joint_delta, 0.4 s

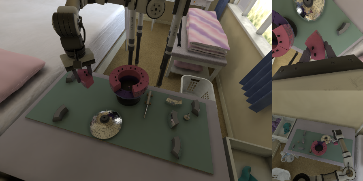R joints 71 99 -91 97 -82 88 -23, 730 -201 200, 0 -1 -100, 76 -66 1, 44. Torso joints 653. Base. Camera 1069 97 604, -63 -12 -76, -26 96 7

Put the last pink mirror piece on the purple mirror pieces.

R441510520537514513427497 B500500500
